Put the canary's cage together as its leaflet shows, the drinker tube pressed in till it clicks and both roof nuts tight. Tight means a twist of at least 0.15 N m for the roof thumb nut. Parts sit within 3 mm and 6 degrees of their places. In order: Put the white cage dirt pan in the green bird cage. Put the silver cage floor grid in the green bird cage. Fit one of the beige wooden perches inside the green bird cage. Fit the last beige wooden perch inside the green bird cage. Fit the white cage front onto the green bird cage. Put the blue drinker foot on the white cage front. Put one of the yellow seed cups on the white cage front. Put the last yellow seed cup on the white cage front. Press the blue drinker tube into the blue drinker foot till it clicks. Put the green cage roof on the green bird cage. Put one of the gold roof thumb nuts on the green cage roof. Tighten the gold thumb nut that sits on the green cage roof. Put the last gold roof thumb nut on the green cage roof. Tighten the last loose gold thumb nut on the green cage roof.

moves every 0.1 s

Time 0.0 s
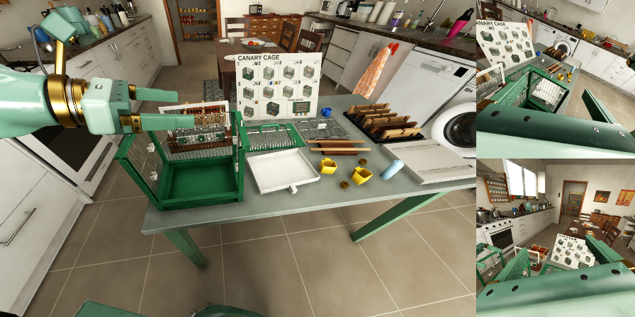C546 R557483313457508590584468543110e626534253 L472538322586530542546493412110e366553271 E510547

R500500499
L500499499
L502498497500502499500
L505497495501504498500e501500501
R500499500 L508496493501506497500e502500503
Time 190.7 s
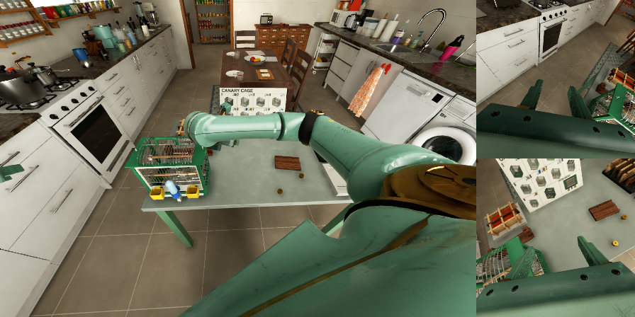C547 R489602368521575562594502466083e549562341 L346582316456557569585500553049e367545206 E467547

R560536490484534507500
R559538489485533508491
R558539491487530508500
R554536490490530510494
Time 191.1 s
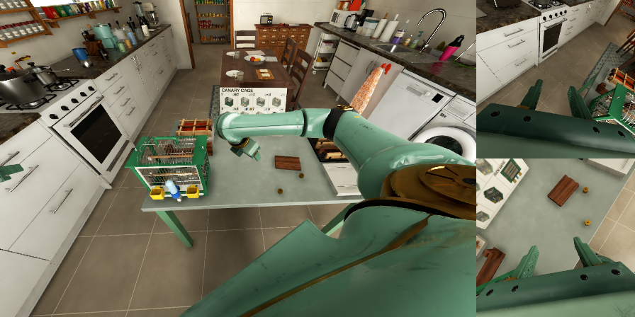C547 R513617365534588533569501427069e566561339 L347582316456557569585500553049e367545206 E467547

R547530485491531512500
R541526482493533514495
R537529482494534515500
R536535485496533516495
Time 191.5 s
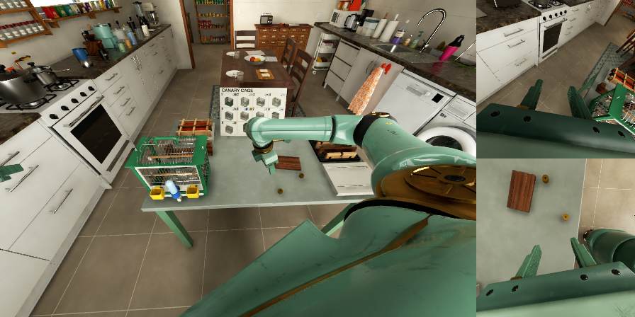C547 R531629358525596509528501404058e584561332 L347582316456557569585500553049e367545206 E467547

R535540490498532516500
R532540494499529515500
R526536496500525513500
R520528498500519510497
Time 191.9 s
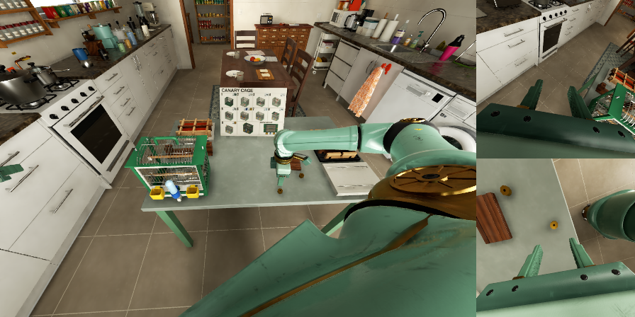C547 R543645355506600500485501401053e597559323 L346582316456557569585500553049e367545206 E467547

R514519498500513507500
R509511499500508504500
R504505499
hold
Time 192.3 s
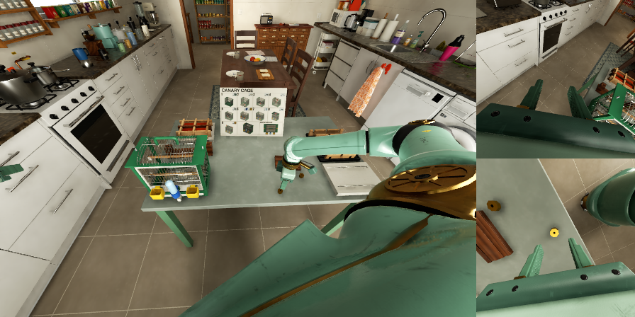C547 R548651354499600499472499404050e600559321 L346582316456557569585500553049e367545206 E467547

hold
hold
hold
R500506500500494500497
R500513500500488500493
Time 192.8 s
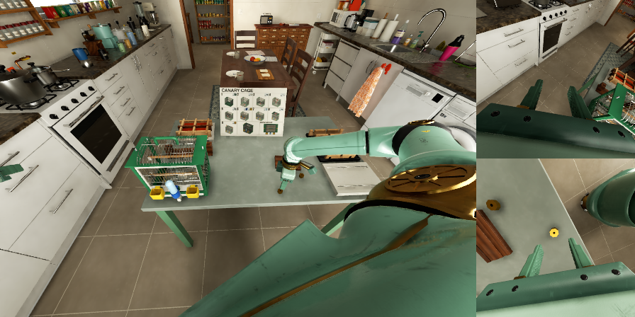C547 R548652355499600499475499403048e599559321 L347582316456557569584500553049e367545206 E467547

R501519501500484500500
R501521501501483500497
R501522501501483500500
R500523500501484500500
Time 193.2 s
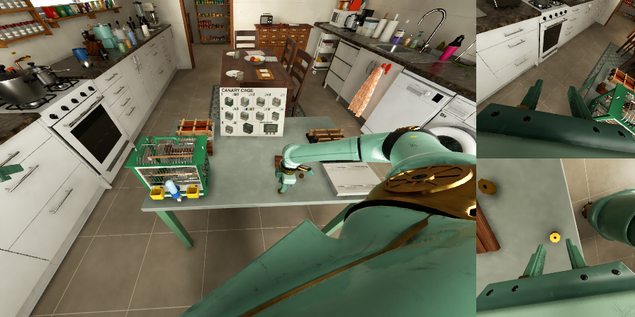C547 R548660355499600500495500400040e597564321 L347582316456557569585500553049e367545206 E467547

R500523500500490500500
R500521500500496500500
R500517500
R501513500
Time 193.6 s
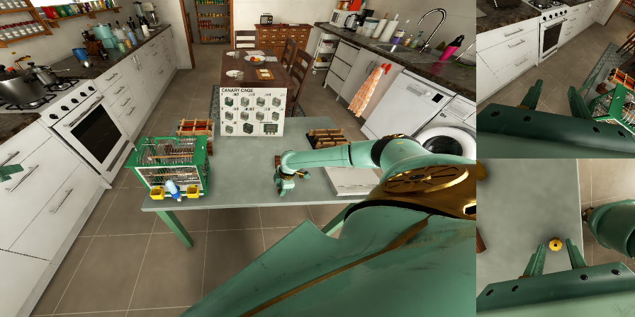C547 R548670355499600500508500400040e594570322 L347582316456557569585500553049e367545206 E467547

R500508500
hold
hold
R500499499500500500460
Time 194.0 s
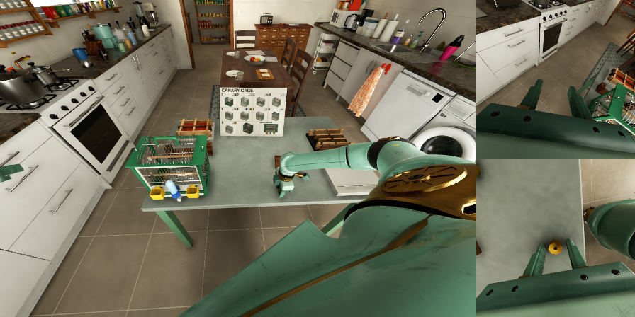C547 R548672355499600500508500400040e593571322 L347582316456557569584500553049e367545206 E467547

hold
hold
hold
R501498500
R501492500
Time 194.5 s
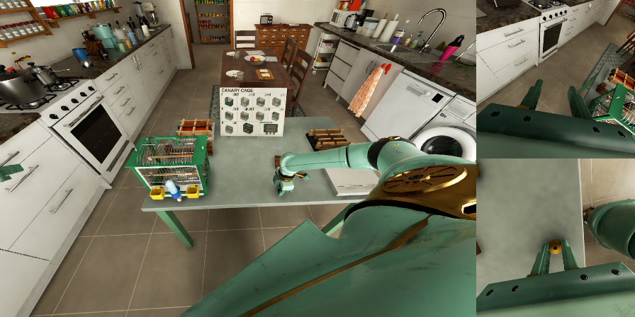C547 R548672355499600500508500400022e593571321 L347582316456557569584500553049e367545206 E467547

R500484500
R500479500
R500478500500500500500
R500481500
